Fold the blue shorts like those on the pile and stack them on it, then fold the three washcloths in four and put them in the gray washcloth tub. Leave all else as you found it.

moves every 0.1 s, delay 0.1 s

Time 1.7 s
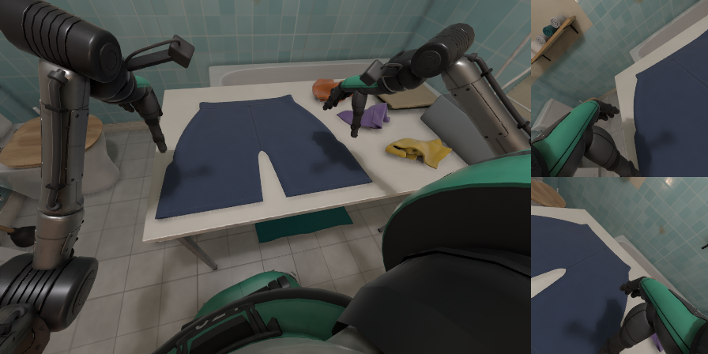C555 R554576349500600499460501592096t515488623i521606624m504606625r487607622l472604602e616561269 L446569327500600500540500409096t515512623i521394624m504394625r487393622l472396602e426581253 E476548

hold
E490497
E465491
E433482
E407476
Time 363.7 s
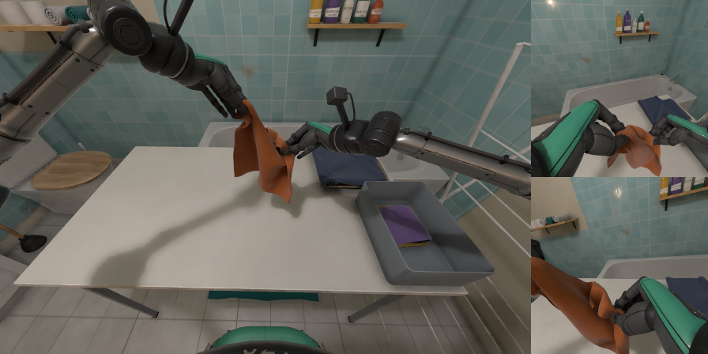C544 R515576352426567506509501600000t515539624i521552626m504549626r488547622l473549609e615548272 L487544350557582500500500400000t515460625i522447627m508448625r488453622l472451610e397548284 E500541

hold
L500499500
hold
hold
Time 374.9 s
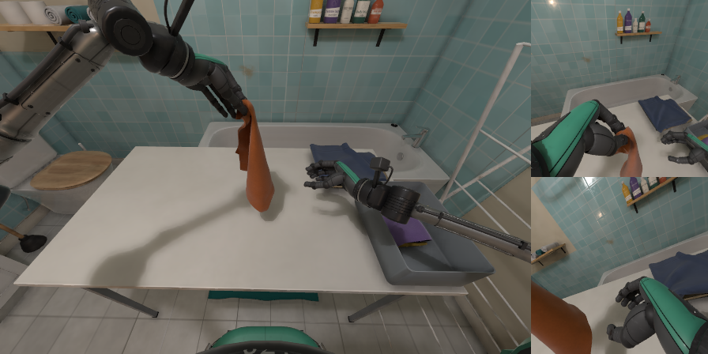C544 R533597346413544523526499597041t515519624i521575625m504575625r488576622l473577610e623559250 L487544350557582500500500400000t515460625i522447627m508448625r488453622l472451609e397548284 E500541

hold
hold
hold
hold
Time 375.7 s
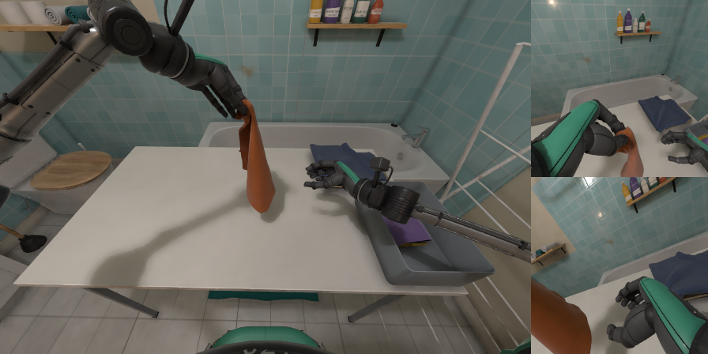C544 R533597346413544523526499597041t515519624i521575625m504575625r488576622l473577610e623559250 L487544350557582500500500400000t515460625i522447627m508448625r488453622l472451609e397548284 E500541

hold
hold
hold
hold
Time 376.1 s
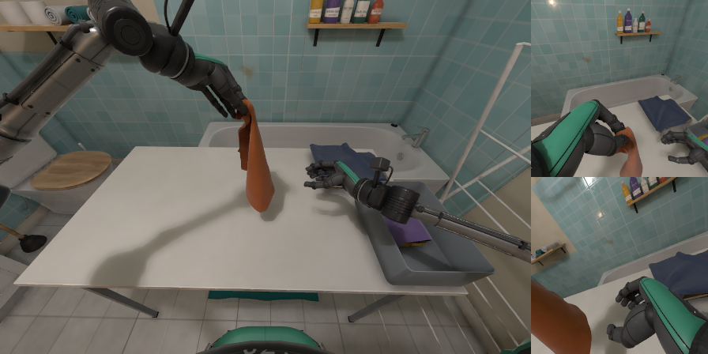C544 R533597346413544523526499597041t515519624i521575625m504575625r488576622l473577610e623559250 L487544350557582500500500400000t515460625i522447627m508448625r488453622l472451610e397548284 E500541

hold
hold
hold
hold
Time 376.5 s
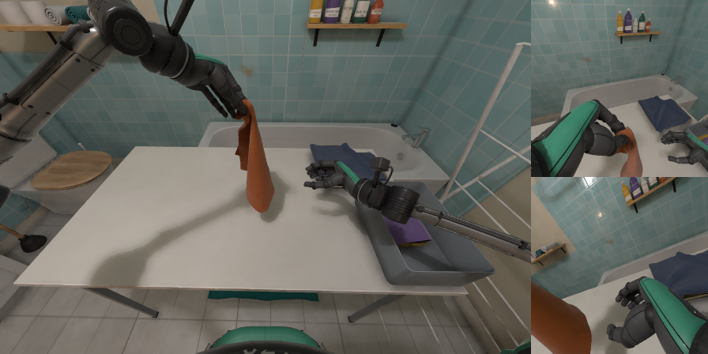C544 R533597346413544523526499597041t515519624i521575625m504575625r488576622l473577610e623559250 L487544350557582500500500400000t515460625i522447627m508448625r488453622l472451609e397548284 E500541

hold
hold
hold
hold
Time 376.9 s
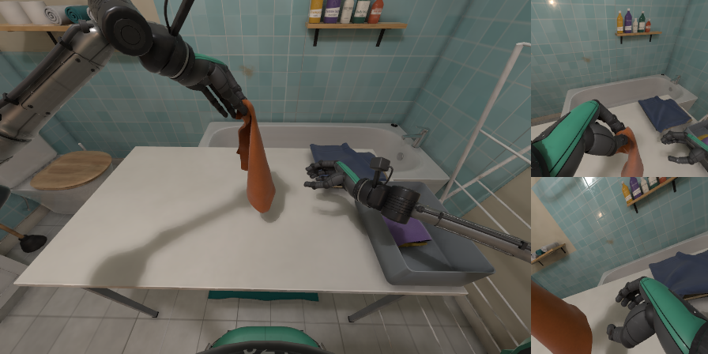C544 R533597346413544523526499597041t515519624i521575625m504575625r488576622l473577610e623559250 L487544350557582500500500400000t515460625i522447627m508448625r488453622l472451609e397548284 E500541

hold
hold
hold
hold
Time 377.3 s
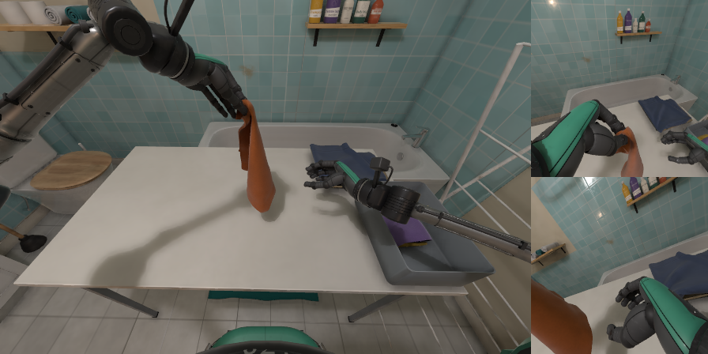C544 R533597346413544523526499597041t515519624i521575625m504575625r488576622l473577610e623559250 L487544350557582500500500400000t515460625i522447627m508448625r488453622l472451609e397548284 E500541

hold
hold
hold
hold
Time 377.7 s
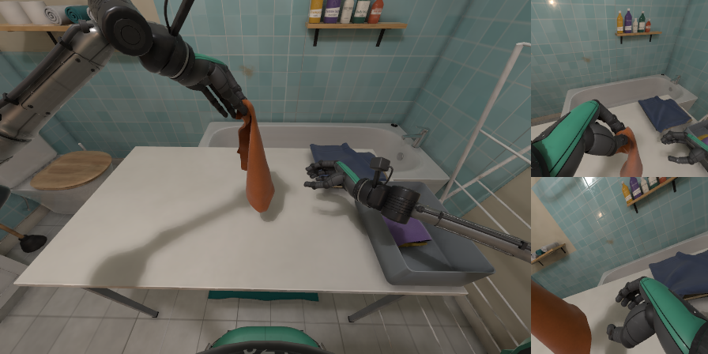C544 R533597346413544523526499597041t515519624i521575625m504575625r488576622l473577610e623559250 L487544350557582500500500400000t515460625i522447627m508448625r488453622l472451609e397548284 E500541

hold
hold
hold
R500499501500499500500 L500500500500503501500
R500499502500497500500 L500499500500507501500
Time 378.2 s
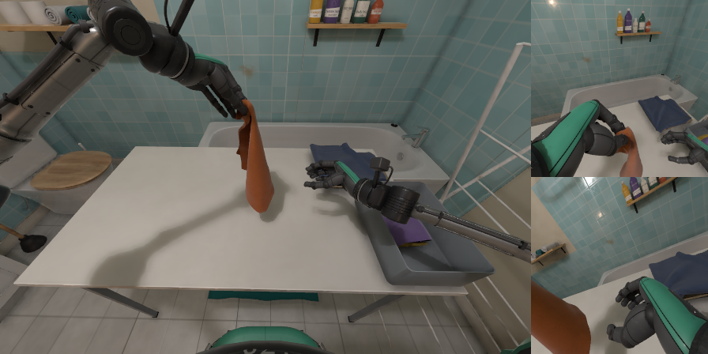C544 R533597346413544523526499597041t515519624i521575625m504575625r488576622l473577610e623559250 L487544350557582500500500400000t515460625i522447627m508448625r488453622l472451609e397548284 E500541

R500499502500495499500 L500499500501511502500
R501498503500493499500 L500500500501514502500
R500498503500492499500 L500500499501515502500
R501497504500493499500 L500500499501515503500
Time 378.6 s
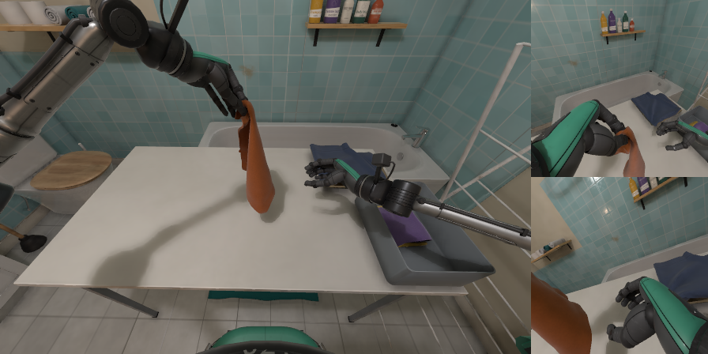C544 R533596347412544516518499598041t515519624i521575625m504575625r488576622l473577610e623555252 L487544349554584491482500402000t516460625i522447627m508448625r488453622l472451610e398548285 E500541

R500497503499493500500 L500500500501515503500
R501498503499493500500 L500499500501515503500
R501498504500493499500 L500500500502515503500
R502498504500493499500 L500500500502515502500
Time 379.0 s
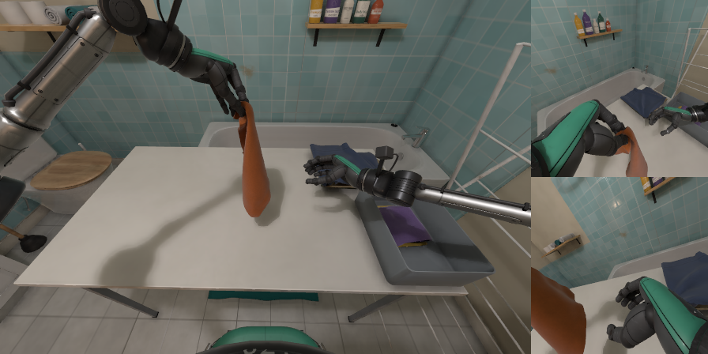C544 R533595348410544507508500600041t515519624i521575625m504575625r488576622l473577610e623545259 L486544349546586481461501408000t516460625i522447626m508448625r488453622l472451609e400548287 E500541

R501498504500493499500 L500500499501515502500
R501498504500493499500 L500500499501515503500
R501498503500493499500 L500500499501515503500
R501498503500493499500 L500500500502515503500
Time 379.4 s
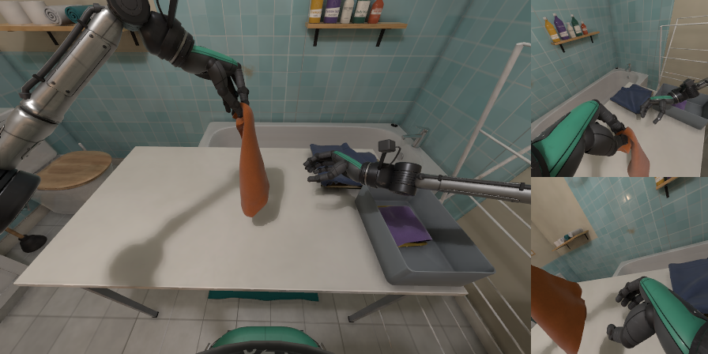C544 R534594349411545498497500600041t515519624i521575625m504575625r488576622l473577610e621536265 L486545348538589473441500419000t516460625i522447626m508448625r488453622l472451609e404548290 E500541

R500498504500493499500 L501499499503515502500e508495506
R500498504500493499500 L501500499503515502500
R499498504500492499500e493493510 L500500499503514502500
R499497504500492499500e493496510 L500500499503514502500
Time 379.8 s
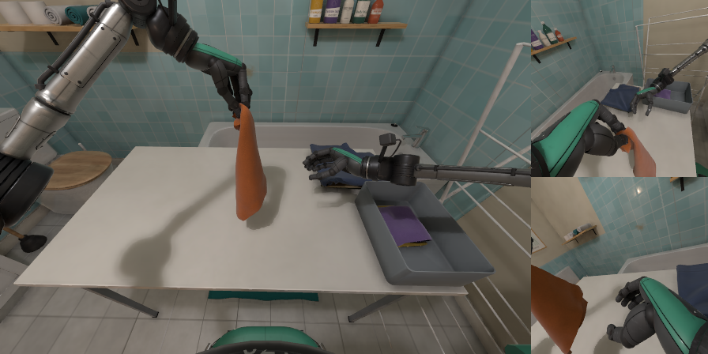C544 R534593351412546488487500599041t515519624i521575625m504575625r488576622l473577610e618531270 L486545348528591469425501434000t516460625i521448626m508448625r488453622l472451609e408546293 E500541

R500498504500493500500e493498510 L500500499504515502500
R500498503500493500500e494499508 L500500499504515502500
R499498503500493499500 L500500499503515502500
R500497503500493499500 L500500499503515502500
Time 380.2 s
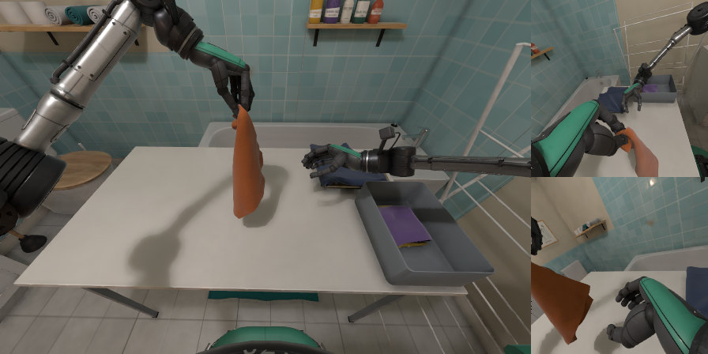C544 R534593352414546478475500597041t515519624i521575625m504575625r488576622l473577610e615530274 L486545348518593469412501452000t516460625i521448626m508448625r488453622l472451609e412545295 E500541

R500498503500493500500e494503508 L500501498503515502500
R499497504500493500500 L500500498503515502500
R499498504500493500500 L501499499503514501500
R499497504500493500500e493503508 L501499499504515501500
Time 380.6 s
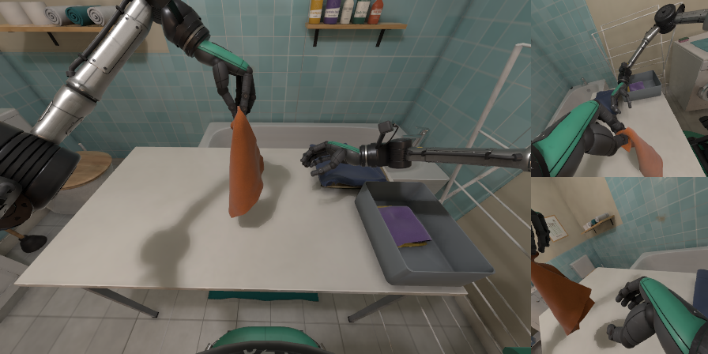C544 R534592353418547468464500593041t515519624i521575625m504575625r488576622l473577610e611530279 L485546347508595471403501475000t516460625i521448626m508448625r488453622l472451609e418542298 E500541

R499498504500493500500e493505508 L500500498504515500500
R499498503501493500500e493505508 L500500498504515500500
R498498503500493500500 L499500498504514500500
R498497504500493500500e491505509 L500500498504515500500
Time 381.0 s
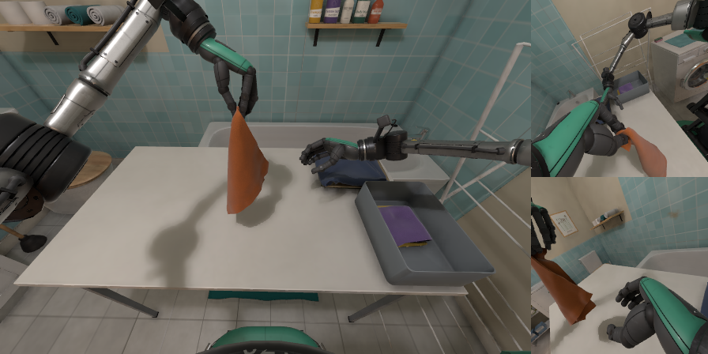C544 R534591354421547461456500590041t515519624i521575625m504575625r488576622l473577610e608531282 L485546347503597475400501495000t516460625i521448626m508448625r488453622l472451609e421541299 E500541

R498497504500493500500 L500500498504515499500
R499498504500493500500 L500500498504515499500
R499499503500493499500 L499500498504515500500e506492502
R498498503500493500500 L500500499504515500500e503487501
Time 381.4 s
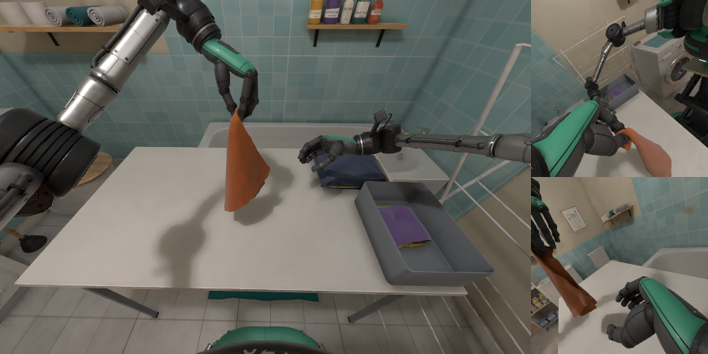C544 R533591356426547452446500584041t515519624i521575625m504575625r488576622l473577610e604533286 L485546346498598481401502517000t516460625i521448626m508448625r488453622l472451610e425540301 E500541

R498497504500493500500 L500500498503514500500
R498498504500493500500 L499500498503514499500e503489501
R498498503500494500500 L500499499503512499500
R498499501500496500500 L499499499502508500500e502492500
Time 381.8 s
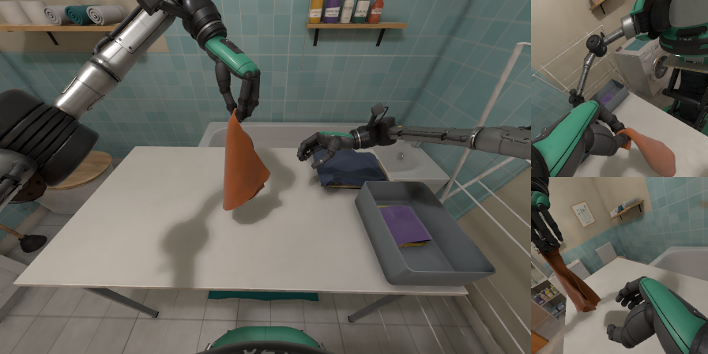C544 R533589357431547445438500578041t515519624i521575625m504575625r488576622l473577610e598534291 L485546346496599487407501538000t517460625i521448626m508448625r488453622l472451609e427535301 E500541

L500500499501504500500
R500499500
hold
hold
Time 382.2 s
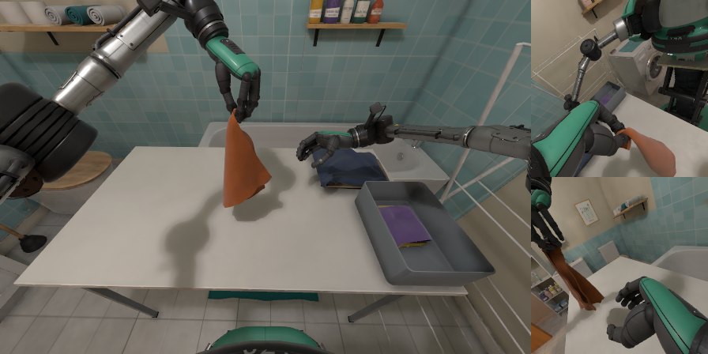C544 R532589357432547443436500577041t515519624i521575625m504575625r488576622l473577610e596535292 L485546346495599489410500543000t517460625i521448626m508448625r488453622l472451610e427533301 E500541

hold
hold
L500499499
hold
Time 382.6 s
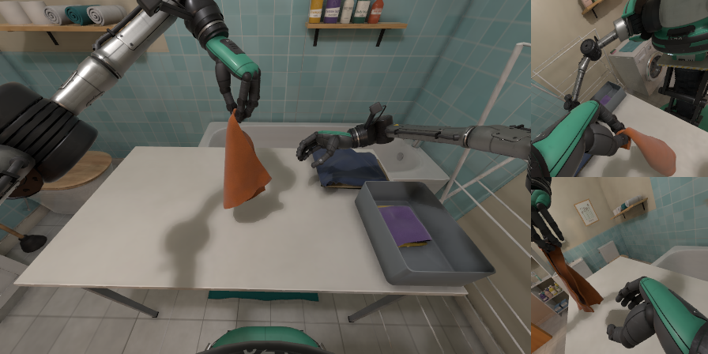C544 R532589357432547443436500577041t515519624i521575625m504575625r488576622l473577610e596535292 L485546346495599488409500542000t517460625i521448626m508448625r488453622l472451610e427533301 E500541

hold
hold
hold
hold
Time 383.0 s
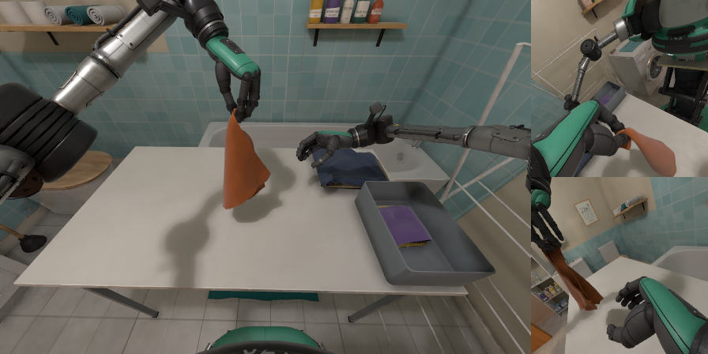C544 R532589357432547443436500577041t515519624i521575625m504575625r488576622l473577610e596535292 L485546346495599488409500542000t517460625i521448626m508448625r488453622l472451610e427533301 E500541

hold
hold
hold
hold
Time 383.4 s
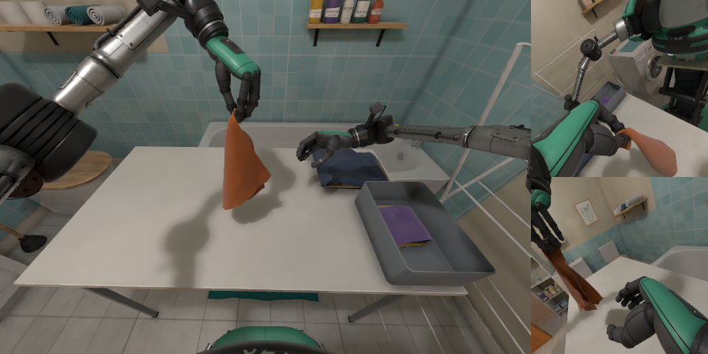C544 R532589357432547443436500577041t515519624i521575625m504575625r488576622l473577610e596535292 L485546346495599488409500542000t517460625i521448626m508448625r488453622l472451610e427533301 E500541

hold
hold
hold
hold
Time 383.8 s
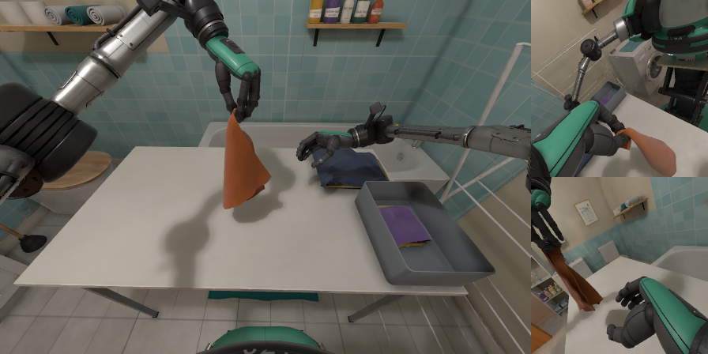C544 R532589357432547443436500577041t515519624i521575625m504575625r488576622l473577610e596535292 L485546346495599488409500542000t517460625i521448626m508448625r488453622l472451609e427533301 E500541

hold
hold
hold
hold
hold
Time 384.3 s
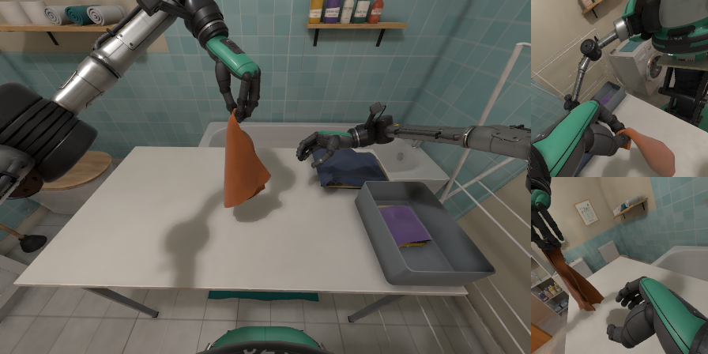C544 R532589357432547443436500577041t515519624i521575625m504575625r488576622l473577610e596535292 L485546346495599488409500542000t517460625i521448626m508448625r488453622l472451609e427533301 E500541

hold
hold
hold
hold
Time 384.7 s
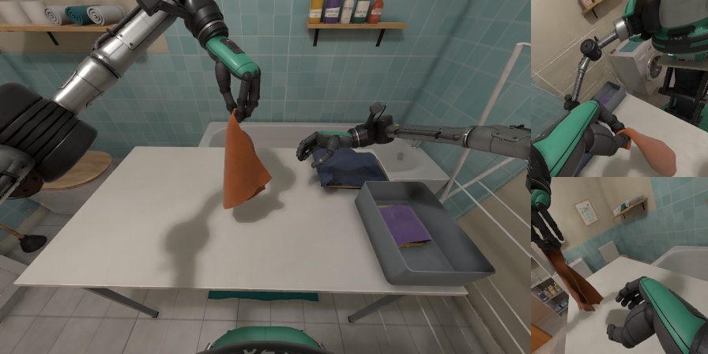C544 R532589357432547443436500577041t515519624i521575625m504575625r488576622l473577610e596535292 L485546346495599488409500542000t517460625i521448626m508448625r488453622l472451610e427533301 E500541

hold
hold
hold
hold
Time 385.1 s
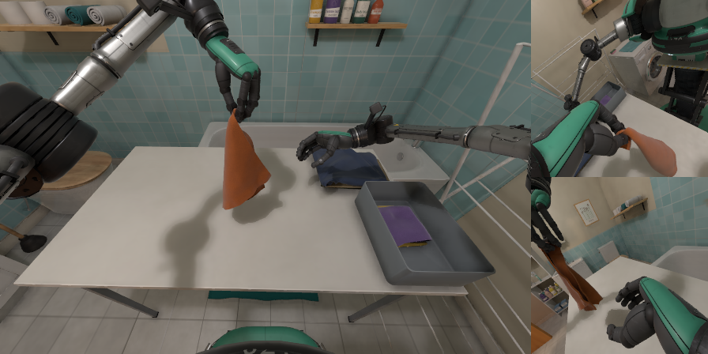C544 R532589357432547443436500577041t515519624i521575625m504575625r488576622l473577610e596535292 L485546346495599488409500542000t517460625i521448626m508448625r488453622l472451609e427533301 E500541

hold
hold
R496499499i500499500m500499500r500499500l500501500
R491499497499499501500i501500500m499500500r500496500l500496500
R486498496499498502500t501511498i500494499m500497499r500496500
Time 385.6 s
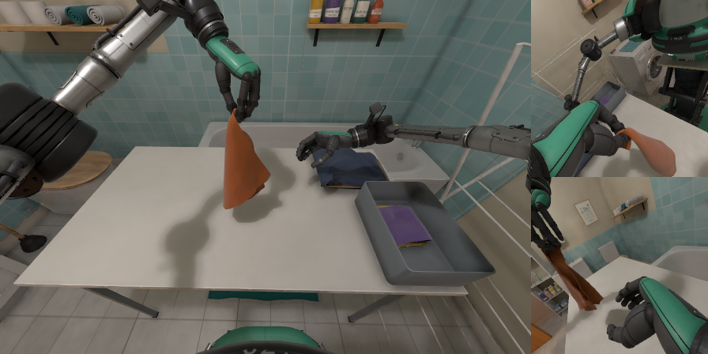C544 R531589357432547443436500577041t515519624i521575625m504574625r488575622l473578610e596535292 L485546346495599488409500542000t517460625i521448626m508448625r488453622l472451610e427533301 E500541

R482498496498498502500t500502500i500498500m500498500r500498500l500500499
R480498496498498502500t500506500i500497500r500499500l500499500
R480498495498498502500t501518495i500490498m500494499l500499500
R480498495498498502500t500502500i500499500m500499500
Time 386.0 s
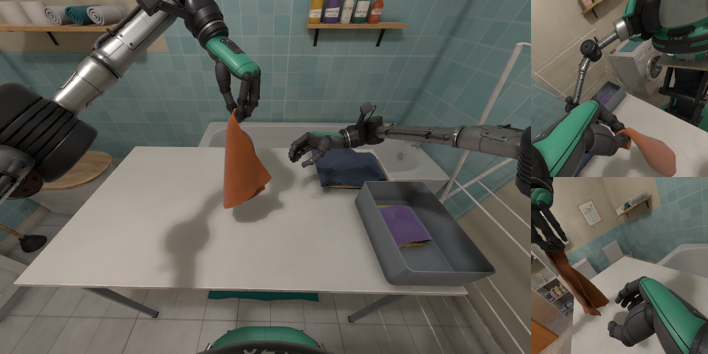C544 R525588356433543440434500575034t515524624i521572625m504572625r488572622l473575609e594536294 L485546346495599488409500542000t517460625i521448626m508448625r488453622l472451609e427533301 E500541

R480497495499498502500t499494502
R481497495499499502500t499488503m500502501
R482498495498499502500
R484499496498498502500
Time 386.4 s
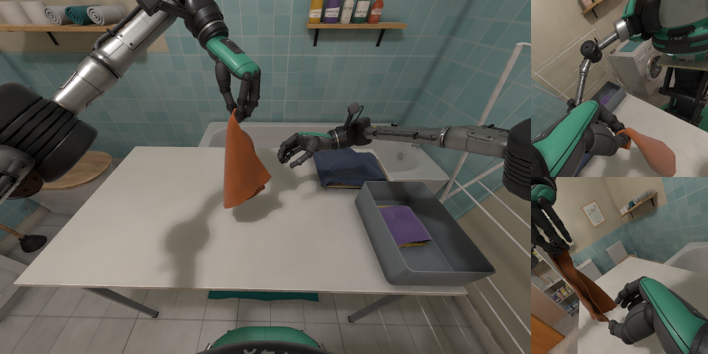C544 R516587353433540438432500573031t515525624i521571625m504571625r488572622l473574609e591536295 L485546346495599488409500542000t517460625i521448626m508448625r488453622l472451609e427533301 E500541

R488498497
hold
hold
R500500500
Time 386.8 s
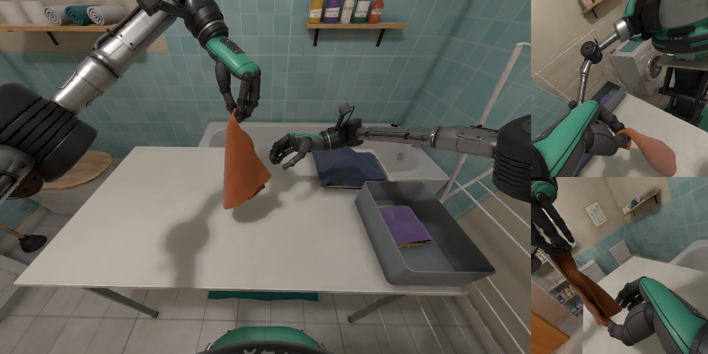C544 R511587352433538436430500572034t515523624i521571625m504571625r488572622l473574609e590537296 L485546346495599488409500542000t517460625i521448626m508448625r488453622l472451609e427533301 E500541

hold
hold
hold
hold
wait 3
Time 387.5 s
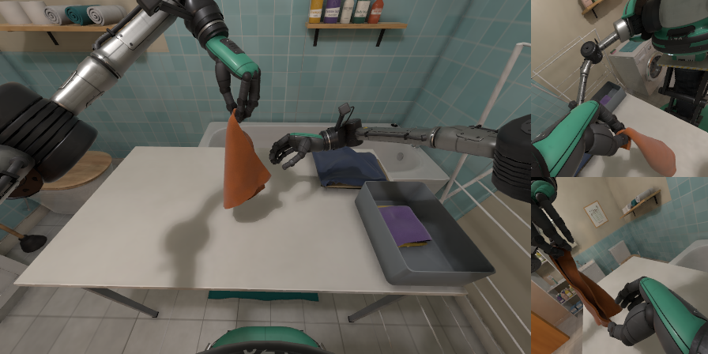C544 R511587352433538436431500572034t515523624i521571625m504571625r488572622l473574609e589537296 L485546346495599488409500542000t517460625i521448626m508448625r488453622l472451610e427533301 E500541

hold
R499500497t500505500i500496500m500495500r500495500l500495500
R498501494
R497502491i500496500
R495503489t501507498i500497499
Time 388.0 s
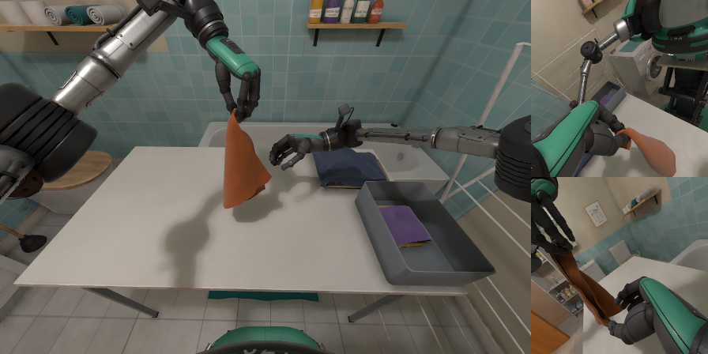C544 R511587351433538436430500572027t515526624i521568625m504567625r488568622l472570609e590536296 L485546346495599488409500542000t517460625i521448626m508448625r488453622l472451610e427533301 E500541

R494504488t500501500i500499500
R494504489t500499500
R493503490
R492503491
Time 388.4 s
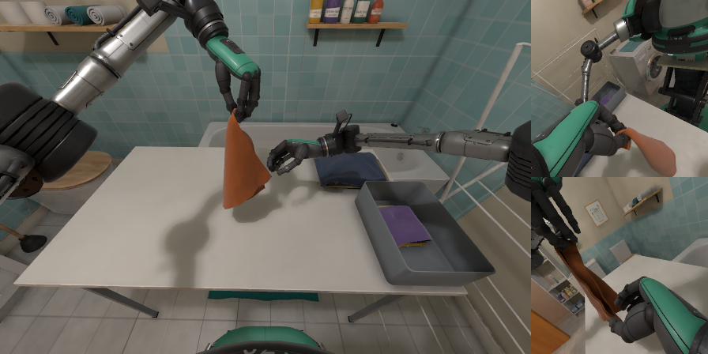C544 R508589346433538436431500572022t515529624i521566625m504566625r488567622l473569609e593536294 L485546346495599488409500542000t517460625i521448626m508448625r488453622l472451610e427533301 E500541

R492504491
R492505491
R493504493
R494502494
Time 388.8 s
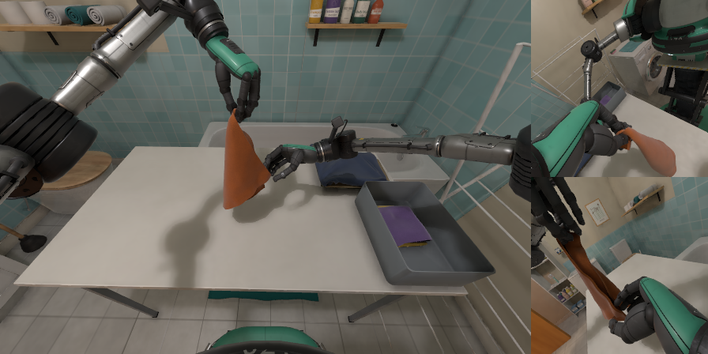C544 R505591342433538436431500572024t515527624i521566625m504566625r488567622l473569609e594537294 L485546346495599488409500542000t517460625i521448626m508448625r488453622l472451610e427533301 E500541

hold
hold
hold
hold
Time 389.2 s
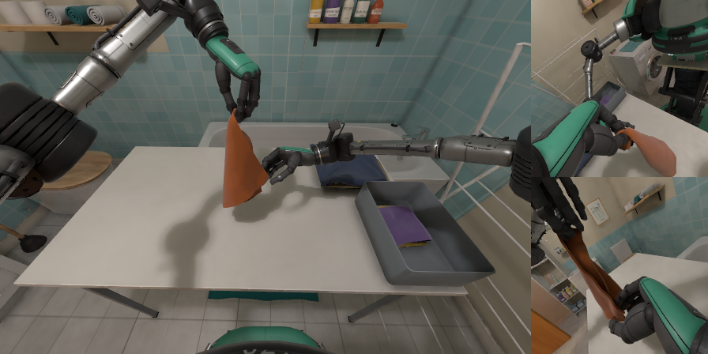C544 R504591341433538436431500572024t515527624i521566625m504566625r488567622l473569609e594537294 L485546346495599488409500542000t517460625i521448626m508448625r488453622l472451609e427533301 E500541

hold
hold
hold
R497501499m500499500r500499500l500499500
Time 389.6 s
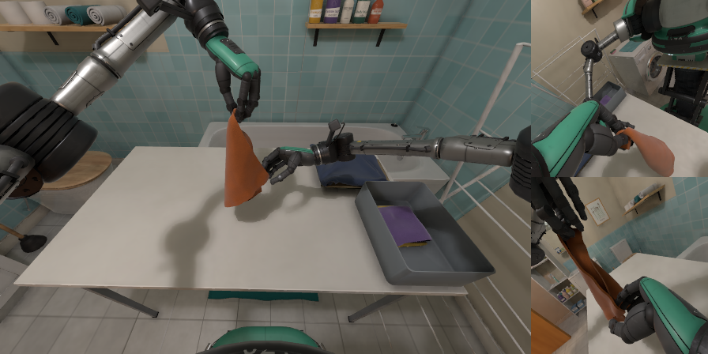C544 R504591341433538436431500572024t515527624i521566625m504566625r488567622l473569609e594537294 L485546346495599488409500542000t517460625i521448626m508448625r488453622l472451609e427533301 E500541

R495502498t500504500i500496500m500495500r500495500l500495500
R495502498l500495500
R498500499t500504500i500496500m500495500r500495500l500494500
Rt500503500i500496500m500495500r500495500l500494500
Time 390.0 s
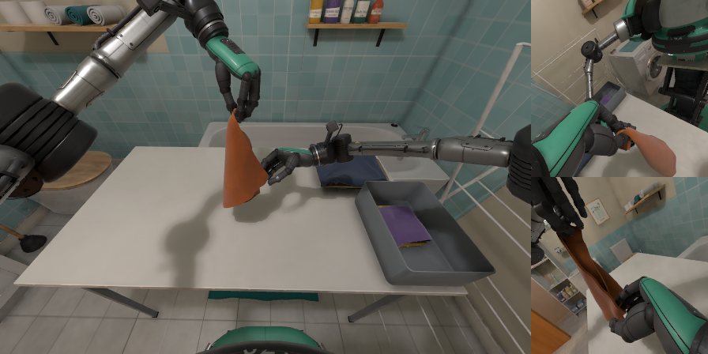C544 R502592341433538436430500572018t515530624i521563625m504562625r488563622l472565609e593537294 L485546346495599488409500542000t517460625i521448626m508448625r488453622l472451609e427533301 E500541

Rt500503500i500496500m500495500r500495500l500494500
Rt500503500i500496500m500495500r500495500l500494500
Rt500504500i500496500m500495500r500495500l500494500
Ri500496500m500495500r500495500l500494500
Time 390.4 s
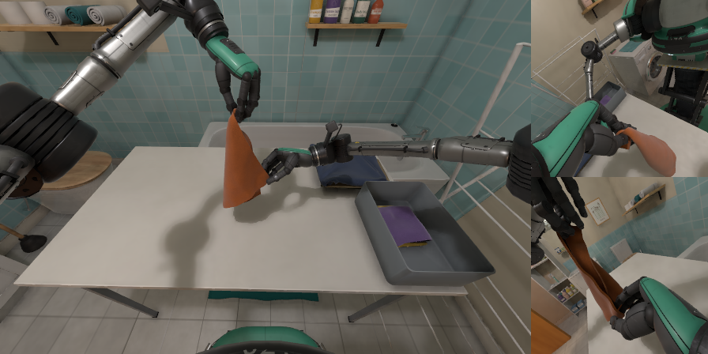C544 R502592341433538436431500572008t515534624i521558625m504556625r488557622l472557609e593537294 L485546346495599488409500542000t517460625i521448626m508448625r488453622l472451609e427533301 E500541

Rt500504500i500495500m500495500r500495500l500494500
Rt500504500i500495500m500495500r500495500l501495500
Rt500504500i500495500m500494500r500495500
Rt500506500i500494499r500496500
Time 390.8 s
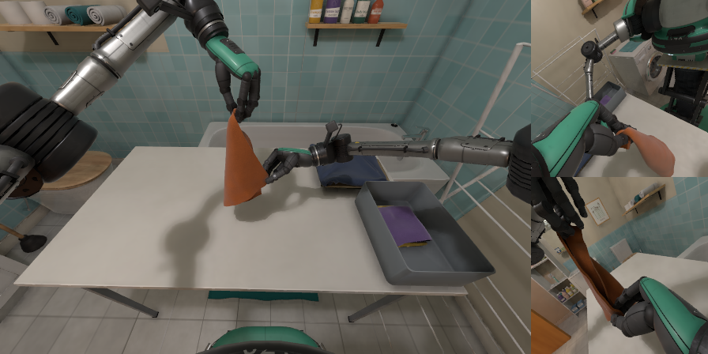C544 R502592341433538436431500572000t515537625i521554626m504550626r488550622l472550610e593537294 L485546346495599488409500542000t517460625i521448626m508448625r488453622l472451609e427533301 E500541

Rt500507499i500493498
Rt501513496i499492497m501495497
Rt503530487i498483493m501491494
Rt506543476i497476488m501487492
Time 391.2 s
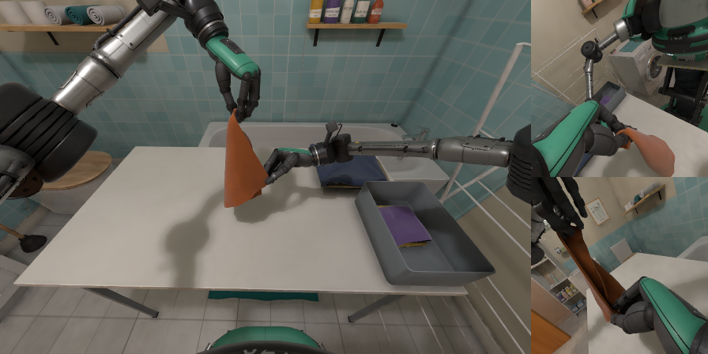C544 R502592341433538436431500572000t515537625i521552626m504549626r488547622l473549610e593537294 L485546346495599488409500542000t517460625i521448626m508448625r488453622l472451609e427533301 E500541

Rt507545472i498473486m501486491
Rt507545473
Rm501486492
hold
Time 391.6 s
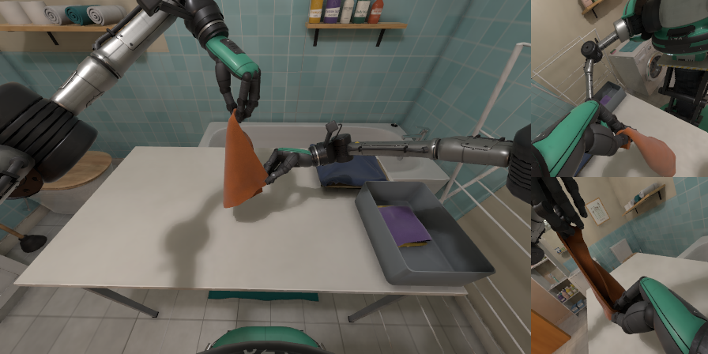C544 R502592341433538436431500572000t515539625i521552626m505548626r488547622l473549610e593537294 L485546346495599488409500542000t517460625i521448626m508448625r488453622l472451609e427533301 E500541

hold
Ri497473486m502487492
hold
hold
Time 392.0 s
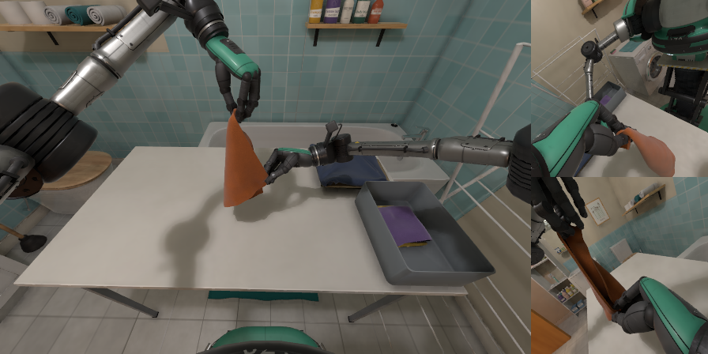C544 R502592341433538436431500572000t514540625i521552626m503548626r488547622l473549610e593537294 L485546346495599488409500542000t517460625i521448626m508448625r488453622l472451609e427533301 E500541

hold
hold
hold
R502499499500503500500 L499500499500498500500
R503499498500506500500 L497501498500495500500
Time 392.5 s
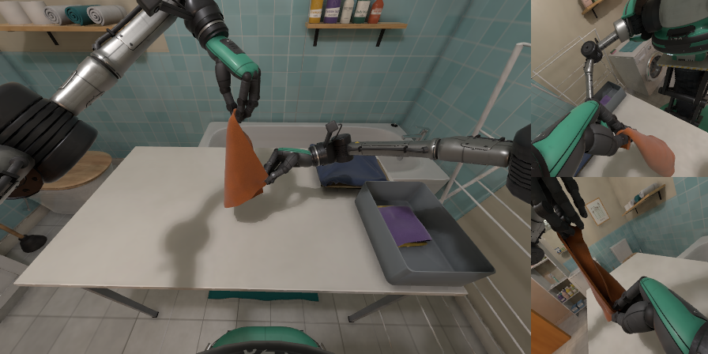C544 R502592341433538436431500572000t514540625i522551626m504548626r488547622l473549610e593537294 L485546346495599488409500542000t517460625i521448626m508448625r488453622l472451609e427533301 E500541

R506498497500509499500e515492490 L496502497500491500500
R507496495501511499500 L495502497500489500500
R508496495501513499500 L494502496500488500500
R508497495501513499500 L495503496500488500500
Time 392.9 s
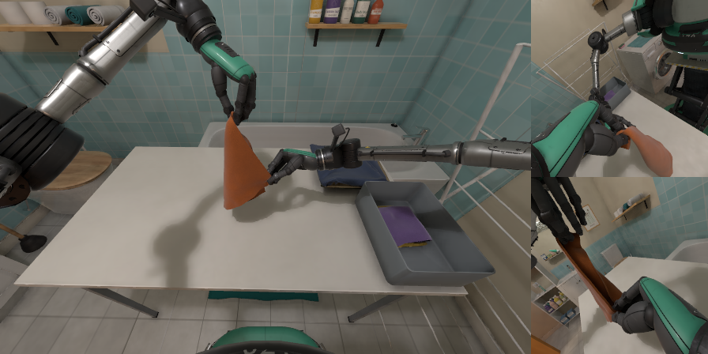C544 R504591340425539447442500581000t514540625i522551626m504548626r488547622l473549610e600535290 L483547345497599488404500529000t517460625i521448626m508448625r488453622l472451609e422535300 E500541

R508496496501513499500 L495504497500488500500
R507496496501513499500 L495504497500488500500
R507496495500512499500 L495504496500488500500
R506495495500512499500 L495503496500488500500e481502490
